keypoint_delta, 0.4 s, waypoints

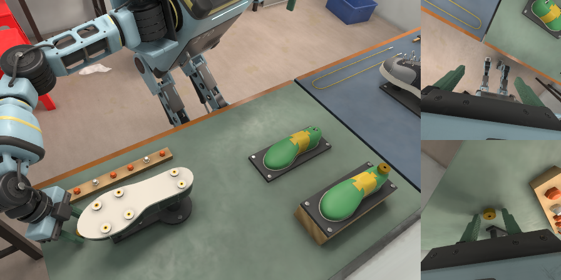R -284 717 267, 44 90 1, -2 0 100, 48. L 296 415 867, 0 100 0, -70 0 -72, 110. Base. Camera 738, 4 79 61, 100 -5 0

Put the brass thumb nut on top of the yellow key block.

R499503500500501504500501495 L500500500 B500500500
